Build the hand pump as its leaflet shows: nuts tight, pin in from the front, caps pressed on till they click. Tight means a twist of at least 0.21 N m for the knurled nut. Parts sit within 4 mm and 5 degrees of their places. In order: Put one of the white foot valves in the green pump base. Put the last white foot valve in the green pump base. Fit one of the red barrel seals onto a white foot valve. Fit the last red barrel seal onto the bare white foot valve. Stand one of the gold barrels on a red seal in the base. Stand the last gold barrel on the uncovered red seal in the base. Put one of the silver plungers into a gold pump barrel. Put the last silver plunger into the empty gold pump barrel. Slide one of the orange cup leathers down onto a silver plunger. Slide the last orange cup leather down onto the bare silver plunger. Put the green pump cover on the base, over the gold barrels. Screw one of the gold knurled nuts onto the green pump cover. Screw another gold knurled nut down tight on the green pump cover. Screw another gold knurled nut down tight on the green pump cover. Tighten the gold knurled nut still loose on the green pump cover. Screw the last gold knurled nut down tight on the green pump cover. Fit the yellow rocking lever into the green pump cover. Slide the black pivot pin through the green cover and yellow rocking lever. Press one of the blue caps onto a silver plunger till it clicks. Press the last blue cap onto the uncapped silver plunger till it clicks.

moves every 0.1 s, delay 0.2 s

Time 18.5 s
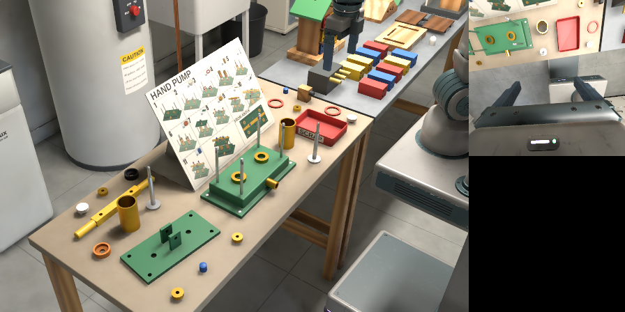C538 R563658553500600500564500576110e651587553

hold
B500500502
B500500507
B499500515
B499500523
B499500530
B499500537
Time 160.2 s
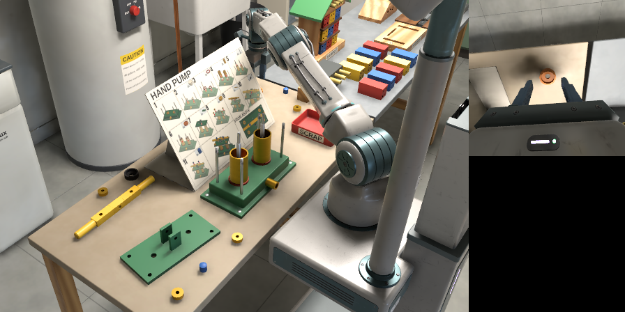C538 R516731652500600500560500580055e532655567

R501516500
R501517500
R501515500
R500511499500500500503
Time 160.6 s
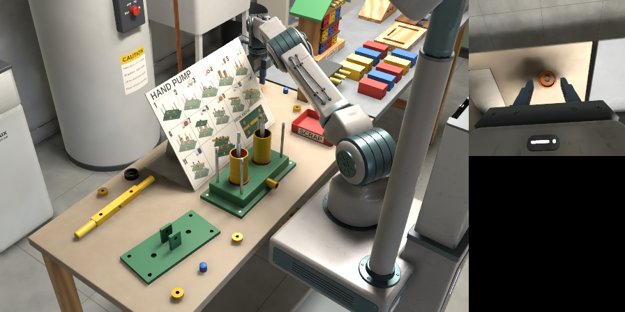C538 R516737652500600500560500580055e532658568

R500507499
R499503500500500500497
hold
R500500500
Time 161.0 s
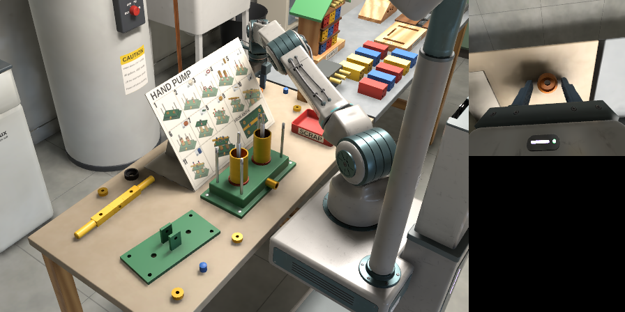C538 R516740652500600500560500580055e531659568

hold
hold
hold
R500500500500500500503
R500500500500500500497
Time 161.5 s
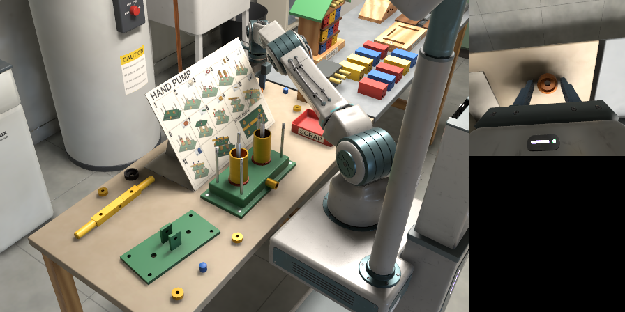C538 R516741652500600500560500580055e531660568

R500500500500500500497
R500500500500500500497
R500500500500500500497
R500500500500500500497
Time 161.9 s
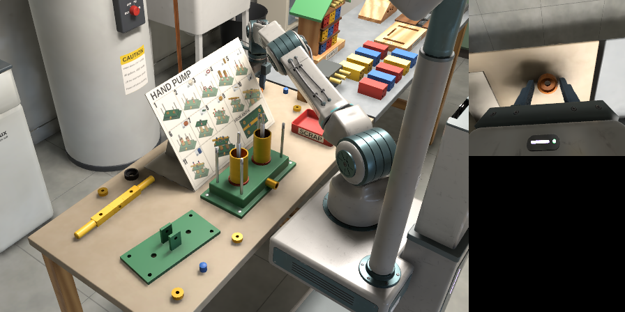C538 R516741652500600500560500580050e531660568

hold
R500500500500500500497
hold
R500500500500500500497
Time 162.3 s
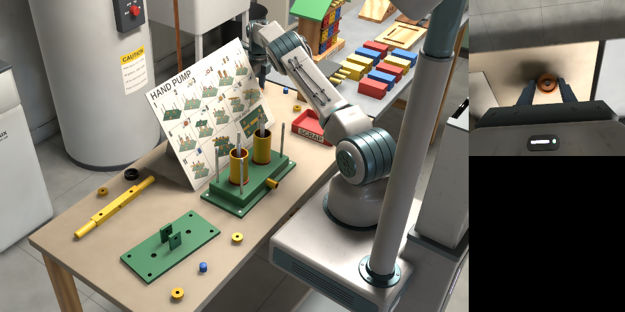C538 R516741652500600500560500580045e532660568

hold
R500500500500500500497
hold
R500500499500500500497
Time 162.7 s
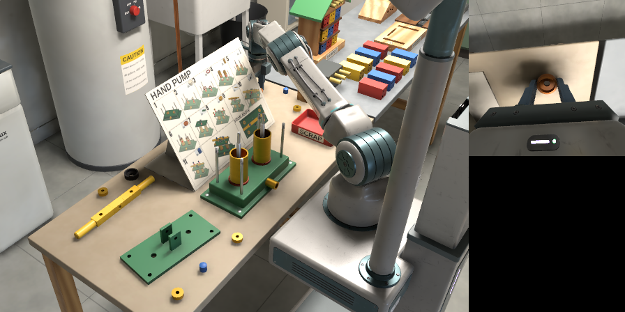C538 R516741652500600500560500580040e532660568

hold
hold
hold
hold
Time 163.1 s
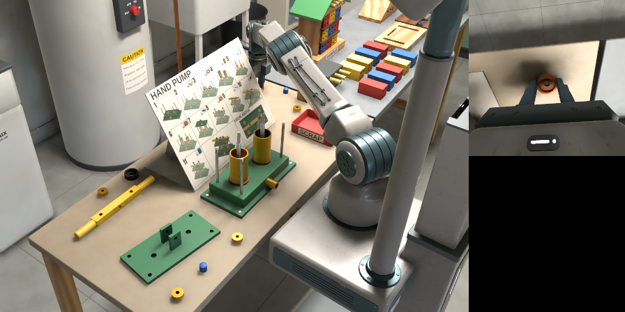C538 R516741652500600500560500580040e531659568

hold
R499500500
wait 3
R501487499e497493497
R501473498
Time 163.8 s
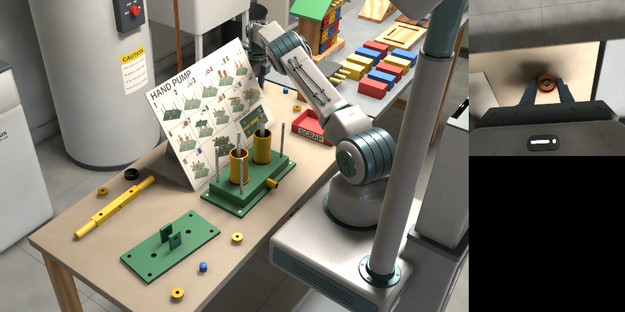C538 R516740652500600500560500580040e531660568

R503458496
R505453491
R513453482
R519459472
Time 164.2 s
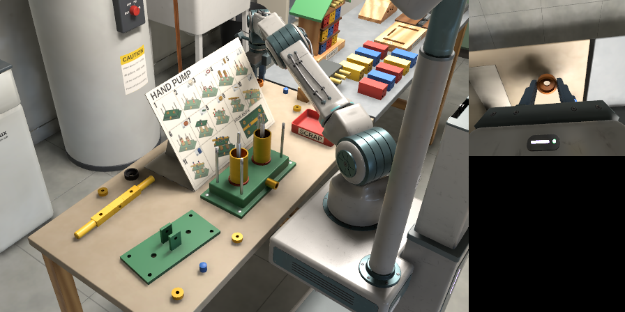C538 R517726650500600500560500580040e531650565

R524465466
R525470463
R526472462e505456466
R526472462
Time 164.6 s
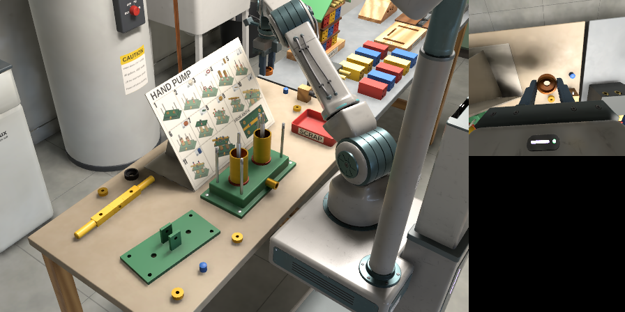C538 R526711637500600500560500580040e532628552

R526472462
R527472461
R521474457
R513476453
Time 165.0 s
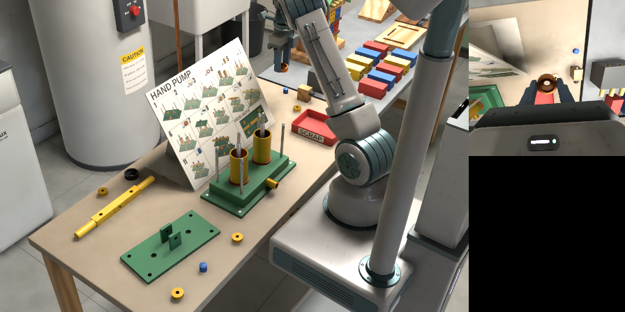C538 R538698619500600501560500580040e536611538

R501481450
R493484450
R486488450
R483490451e514481459
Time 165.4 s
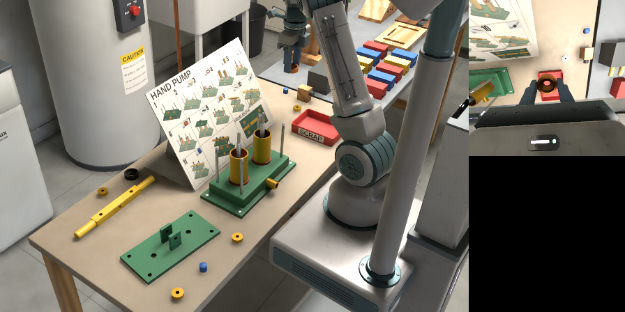C538 R539691601500600500560500580040e543598520

R480491452
R479490453
R479490452
R480491450
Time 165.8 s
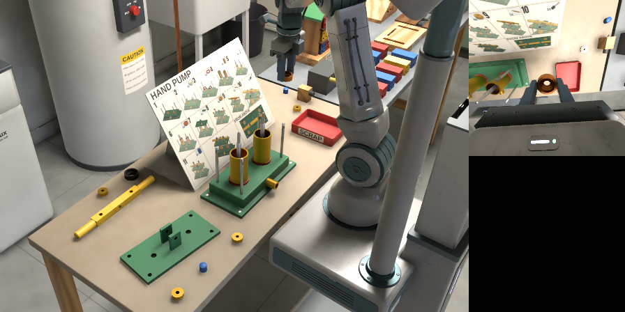C538 R531687581500600501560500580040e551591503

R479491450
R479491451
R479492452
R480495453
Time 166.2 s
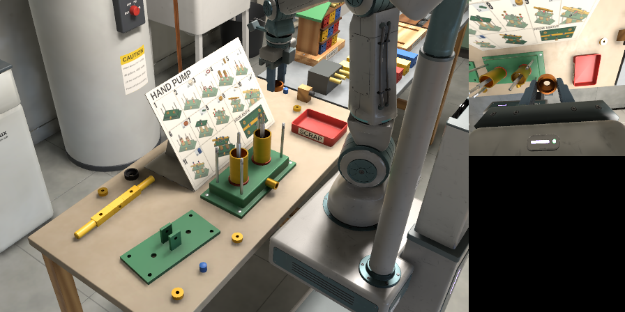C538 R521683558500600501560499580040e565588493

R484503461
R488512471
R493517485
R497517494
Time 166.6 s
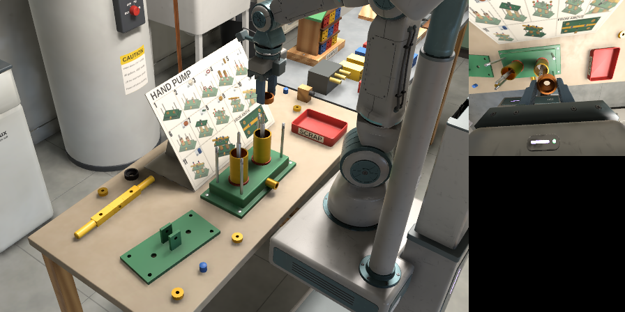C538 R515685543500600500560500580040e573587489

R500511499
R500504500
hold
hold
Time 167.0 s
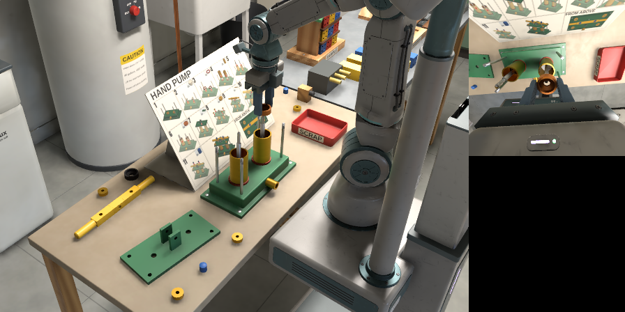C538 R515689543500600500560500580040e570587489

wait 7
R500502500
R500504499
R500507499
R500509499
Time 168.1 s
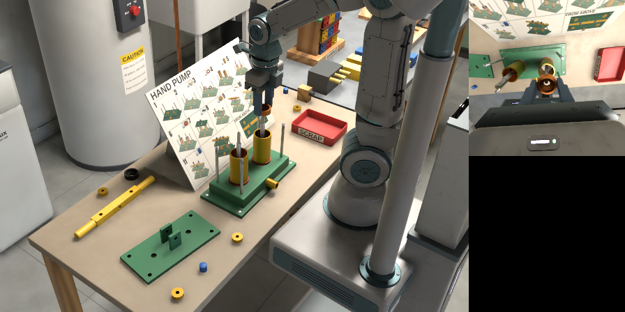C538 R515690542500600500560500580040e570587490

R500510500
R500509500
R501509500
R501509500
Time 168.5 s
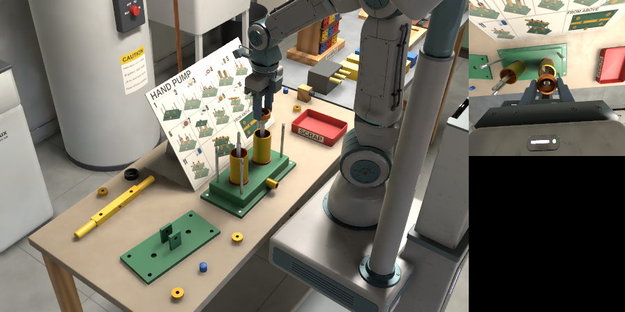C538 R515694542500600500560500580040e568587490

R500509500
R500508500
R500506500
R500503500
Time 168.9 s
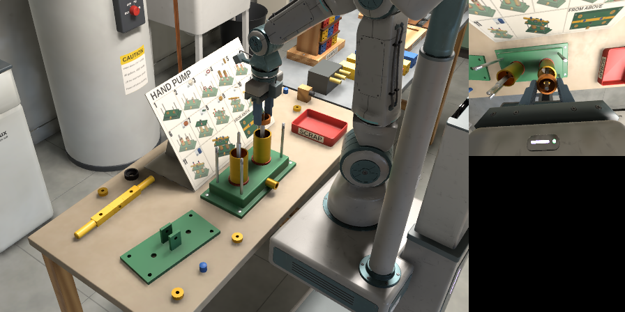C538 R515697542500600500560500580040e565587491

hold
hold
R500500500
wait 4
R500501500
R500502500
R500502500
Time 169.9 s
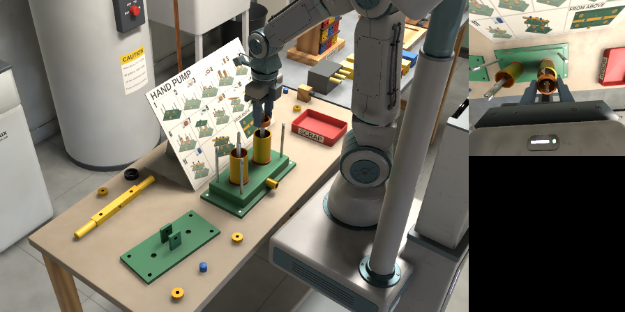C538 R515698542500600500560500580040e564587491

R500502500
R500502500
R499503500
R500503500
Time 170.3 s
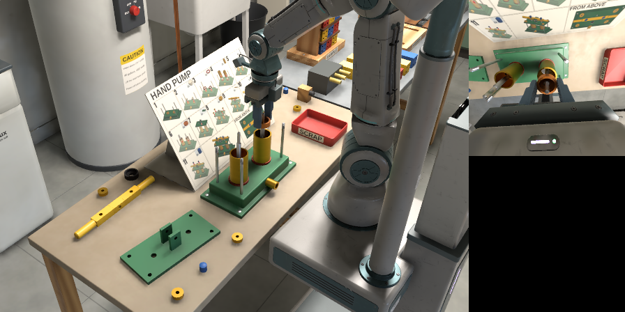C538 R515699542500600500560500580040e564588491

R500503500
R501504500
R501506500
R501509500
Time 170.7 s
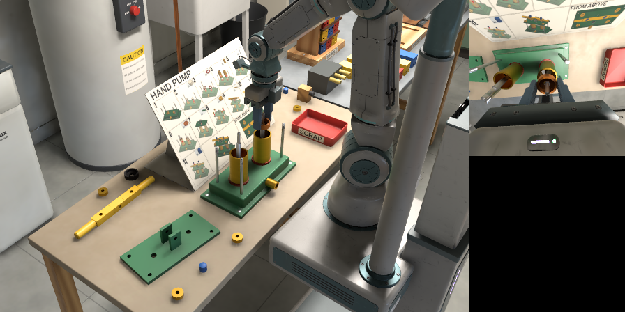C538 R515701542500600500560500580040e563588492

R500510500
R500509500
R500508500
R500507500
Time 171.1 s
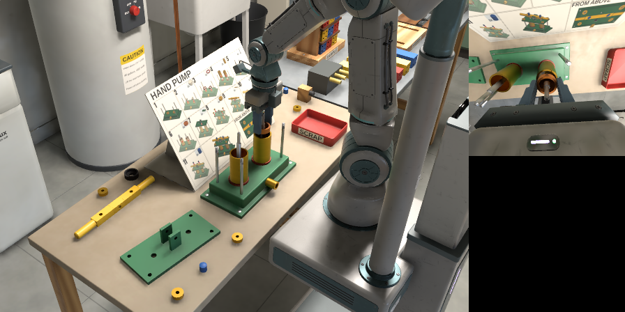C538 R515705542500600500560500580040e560588493

R500505500
R499503499
hold
hold
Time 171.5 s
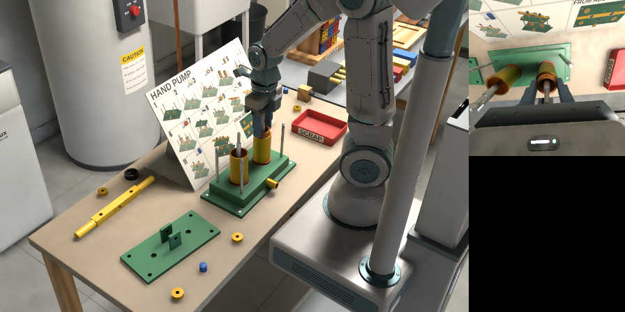C538 R515707542500600500560500580040e558588493

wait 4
R500501500
R500502501
R500502501
hold
hold
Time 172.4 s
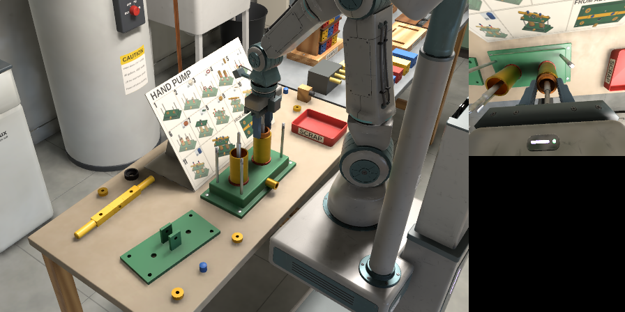C538 R514707542500600500560500580040e557588493

R500500500500500500514
R501500500
hold
hold
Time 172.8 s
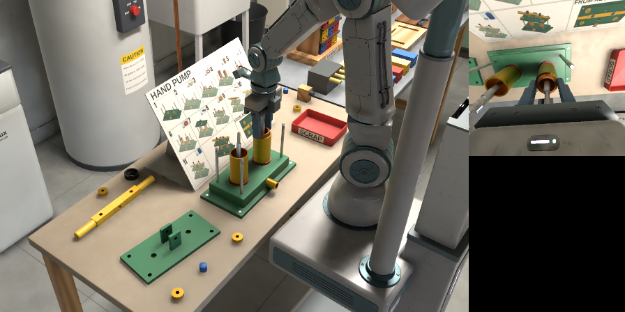C538 R515707542500600500560500580054e557589493

hold
hold
hold
hold
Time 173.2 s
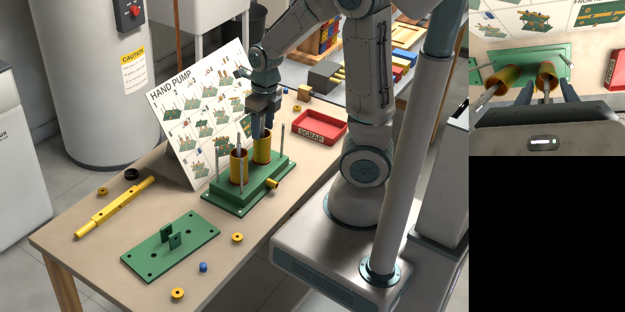C538 R515707542500600500560500580054e557588493

R500492500
R500482501
R500470500
R499463500
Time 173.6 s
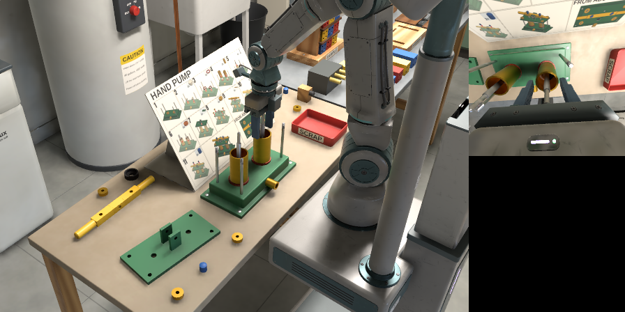C538 R515704542500600500560500580054e560588493

R499464500
R500469500
R500476500500500500500
R500483500
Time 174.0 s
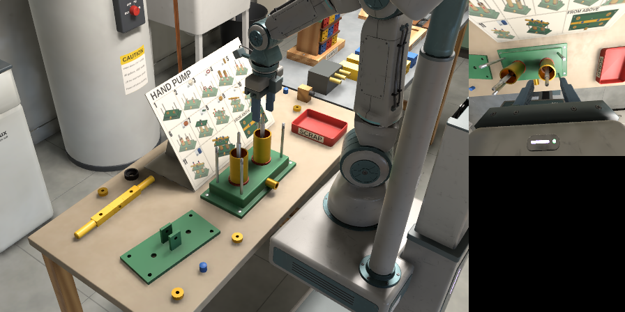C538 R515690542500600500560500580054e570587489

R500491500
hold
hold
hold
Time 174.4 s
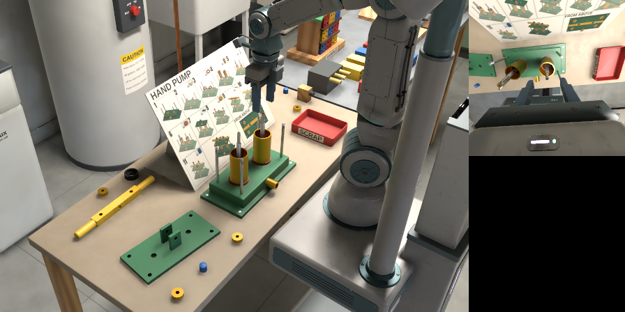C538 R514685542500600500560500580054e573587489

hold
R495500493500504500505
R489500486500509500500
R483500478500514500500
R480500474500517500497
R478500471500519500500
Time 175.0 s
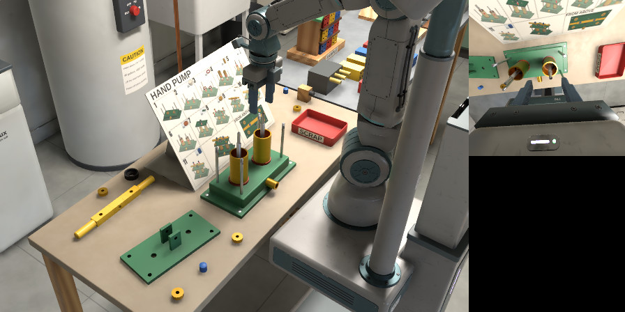C538 R511685537500600500569500573059e573587488

R477499470500519500500
R477499470500519500500
R477500471500519501500
R478500472500519501500
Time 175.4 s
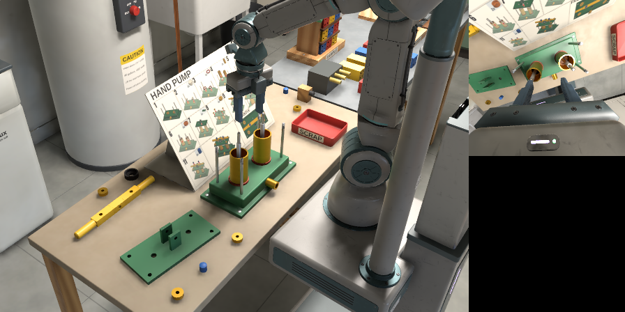C538 R502685526500600501584499554056e571587487

R478500473499519500500
R478502473499519500500
R478503472500519500500
R479505471500519501500
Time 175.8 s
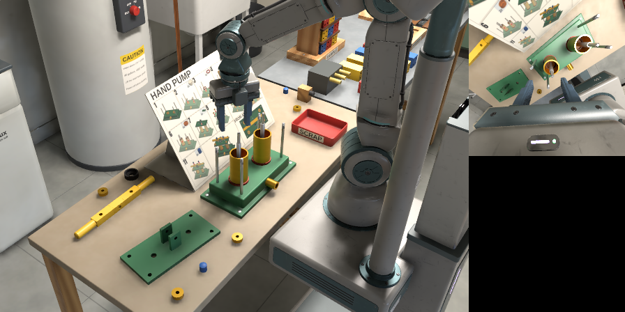C538 R492685513500600500597500526056e566587487

R479506471500519501500
R478508473500519500500
R477508473499520500500
R477510473499519500500
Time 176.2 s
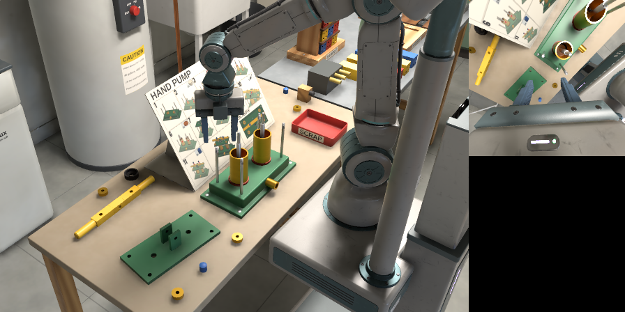C538 R483687502500600501600500499056e559588486

R478510474500519501500
R478511473500519501500
R477511472500519501500e476506491
R478512472500519500500
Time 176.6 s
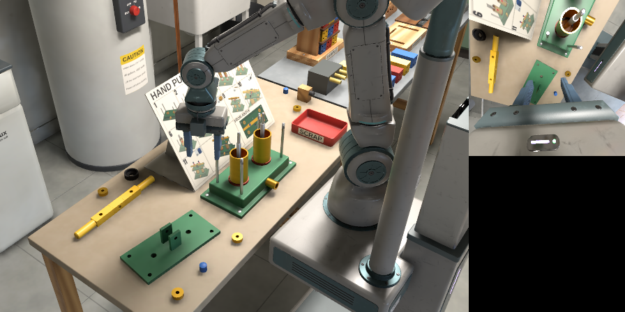C538 R474692490500600501596500471056e550589485

R478513472500519500500
R478516473500519500500
R478521474500519500500
R480530476500517501500
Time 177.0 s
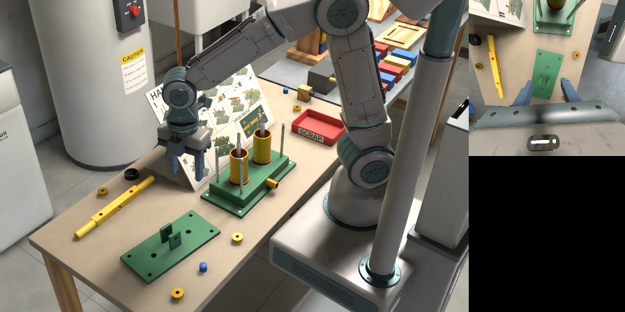C538 R464697479501600501584500446056e539593481

R483538480499515501500
R489542488499510501500
R494541495500505500500
R498533499
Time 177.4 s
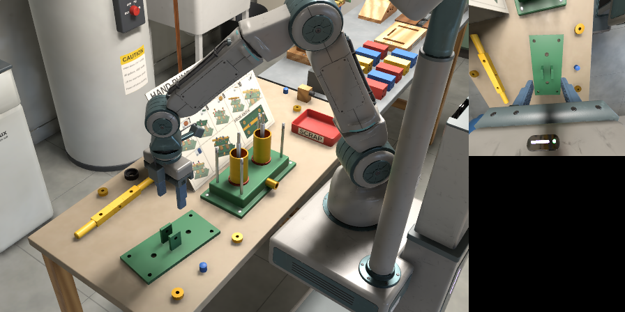C538 R457712470500600500571500430056e526599476

R499524500
R500512501
hold
R500500500
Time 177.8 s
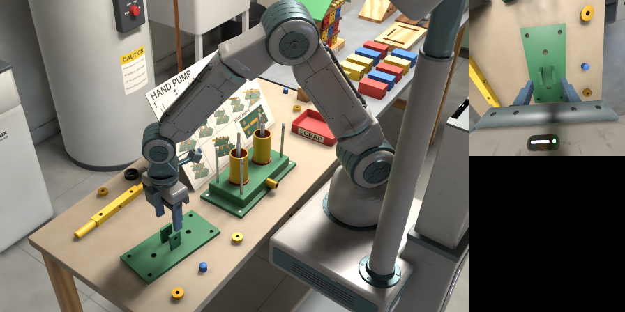C538 R456723470501600501570500429056e519603474

hold
R500500500
hold
hold
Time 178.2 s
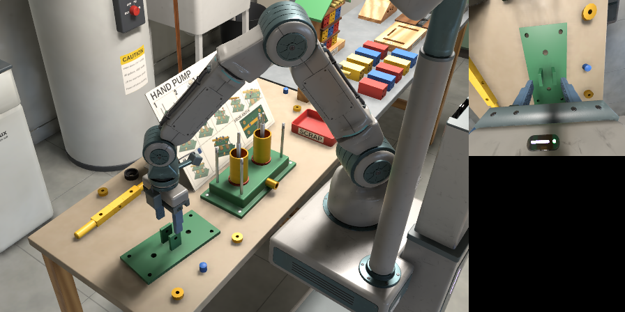C538 R457723470501600500570500429056e519603474

hold
R500505499500500500503
R501511499
R501518499500499500497
R501521500
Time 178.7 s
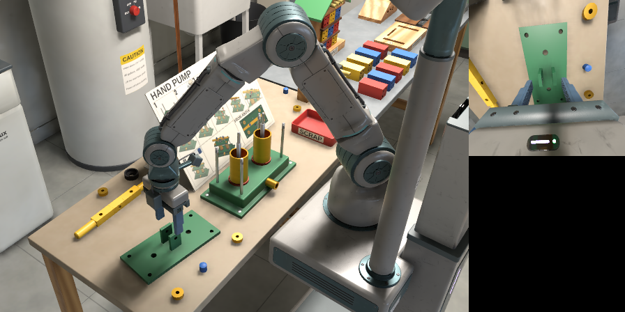C538 R457725470501600500570500429059e518604474

R501521500
R501519500
R501514500
R500510501
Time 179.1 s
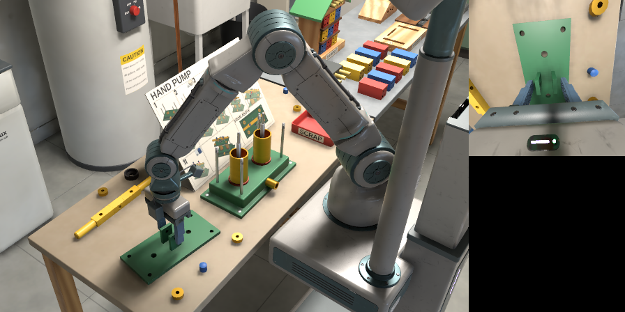C538 R457733470501600501571500429056e513607473

R500505501500500500503
hold
hold
R500499500500500501497
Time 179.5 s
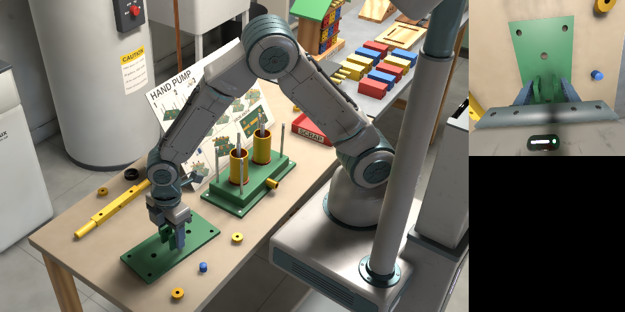C538 R457736470501600501571500429059e512609473

hold
hold
hold
R500500500500500499460
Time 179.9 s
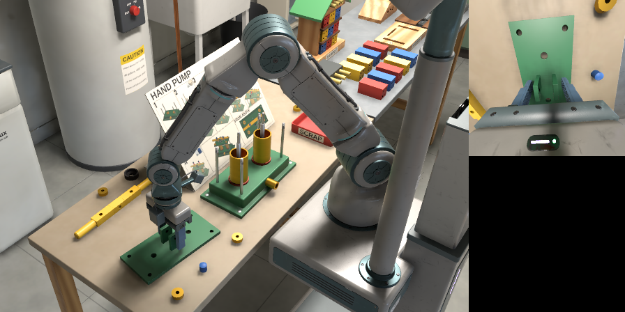C538 R457736470500600501571501430059e512608473

R500500500500500499460
R500500500500500500490
R500500499500500500490
R500500499500500500490
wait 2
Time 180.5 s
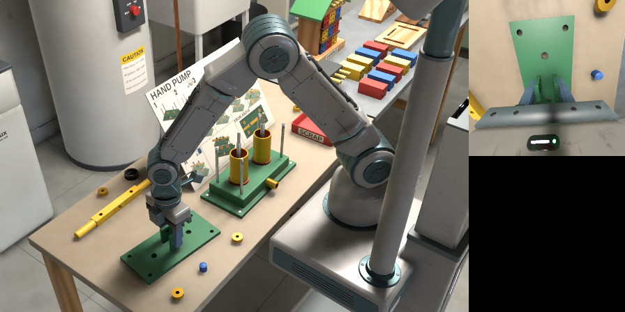C538 R457736470500600500571500429041e512608473

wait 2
R500490500
R500478500
R499464500
R500454500
R499451500
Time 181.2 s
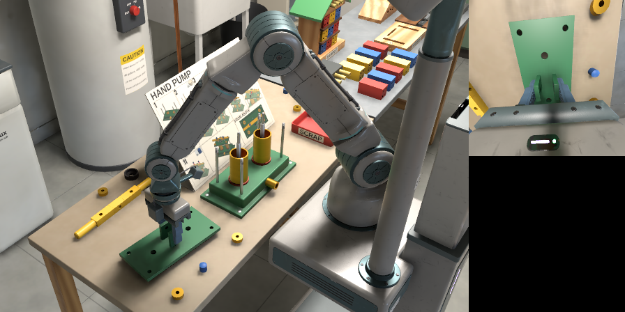C538 R457729470501600501571500429041e516605473

R499451500
R499452500
R500452499
R500451499
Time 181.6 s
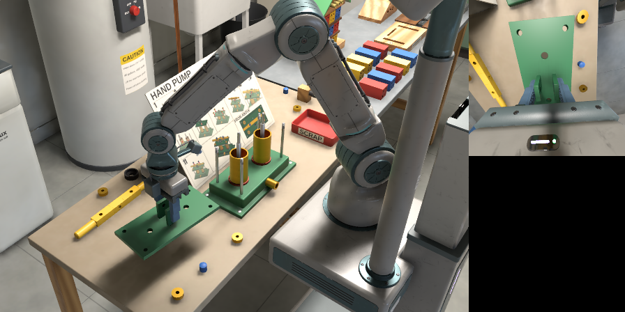C538 R456707470500600501571500429041e527598475

R500451500
R500452501
R503454503
R509459510
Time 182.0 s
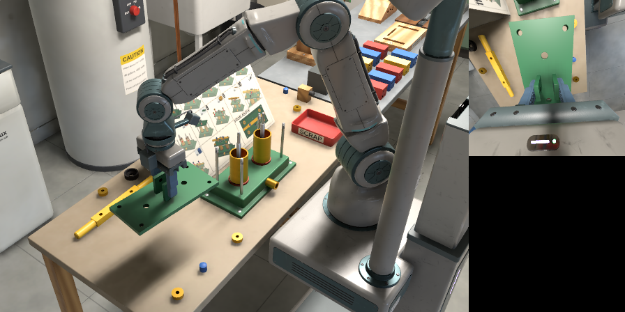C538 R457690470501600501571500429041e536594477

R517467520500499500500
R524481529500498500500
R528492533500497500500
R529497535500497500500
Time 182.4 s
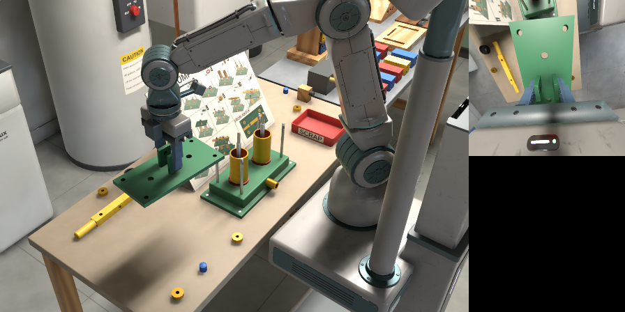C538 R464677479500600500572500431041e546590480

R529498535500498500500
R528498535500498500500
R528498535500498500500
R528498536500498500500
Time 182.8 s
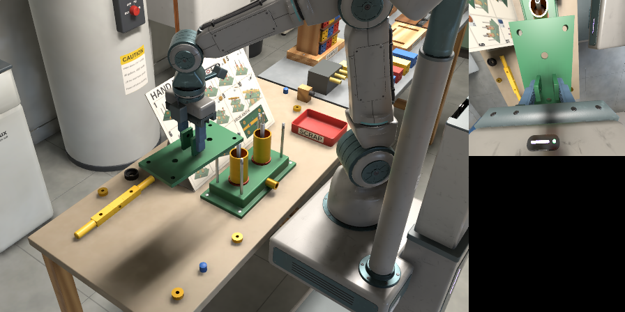C538 R475677491500600500575500433041e557588485

R529498537500498500500
R529498536500497500500
R529498535
R530499535500498500500
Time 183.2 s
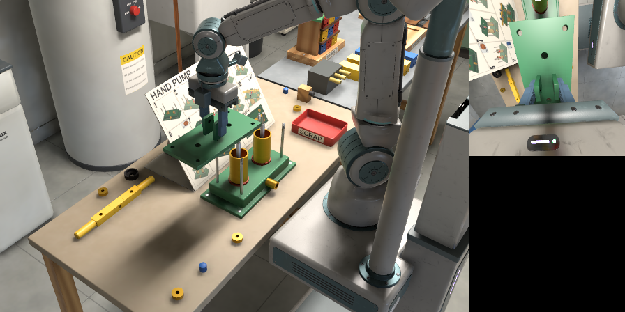C538 R488677508500600500577500437041e567587487

R530498536500498500500
R530497536500497500500
R528497535
R523503529501498499500
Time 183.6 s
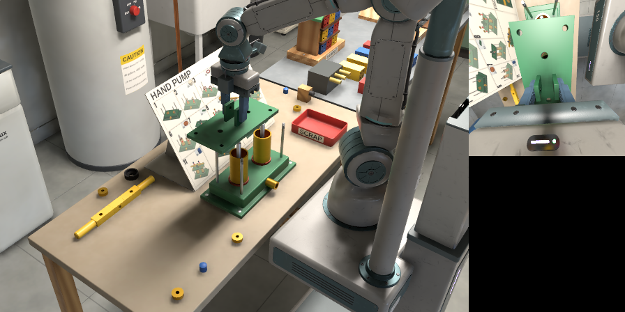C538 R499677521500600500579500439041e574587488

R518510522
R510514511500499500500
R504512504
R500506500
